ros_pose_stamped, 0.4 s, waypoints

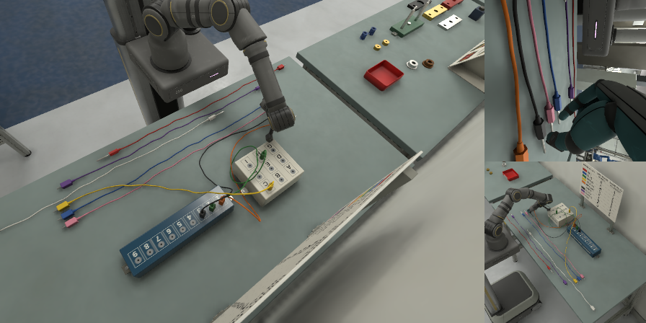R 439 196 38, -3 67 -74, -100 -4 1, 12, tips 13 22 105, 13 57 106, 5 36 62. Base. Camera 804 -329 747, -33 36 -87, 62 78 10
pose: {position: {x: 0.4388, y: 0.1958, z: 0.0381}, orientation: {x: -0.672, y: 0.647, z: 0.261, w: 0.248}}
gripper: {position: 0.0115}
thumb: {thumb_x: 0.0126, thumb_y: 0.0224, thumb_z: 0.1046}
index: {index_x: 0.0125, index_y: 0.0568, index_z: 0.1058}
middle: {middle_x: 0.0049, middle_y: 0.0362, middle_z: 0.0617}
base: {forward: 0.0000, left: 0.0000, turn_left: 0.000}

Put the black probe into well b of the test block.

pose: {position: {x: 0.4388, y: 0.2056, z: 0.0268}, orientation: {x: -0.652, y: 0.654, z: 0.273, w: 0.270}}
gripper: {position: 0.0116}
thumb: {thumb_x: 0.0128, thumb_y: 0.0220, thumb_z: 0.1042}
index: {index_x: 0.0121, index_y: 0.0568, index_z: 0.1059}
middle: {middle_x: 0.0048, middle_y: 0.0363, middle_z: 0.0620}
base: {forward: 0.0000, left: -0.0002, turn_left: 0.000}
